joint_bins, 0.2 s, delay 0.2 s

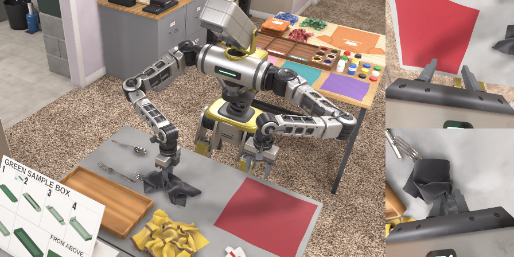R joints 71 23 -89 89 -107 84 -23, 448 -65 851, 0 0 -100, -100 1 0, 26. L joints 80 65 -74 116 90 -98 50, 391 277 1001, 0 0 -100, 0 -100 0, 60. Torso joints 432. Base. Camera 1433 567 1952, -71 -38 -59, -50 86 5

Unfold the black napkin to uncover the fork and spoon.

133 130 131 133 132 134 130 72 128 128 128 128 128 128 128 140 128 128 128 128
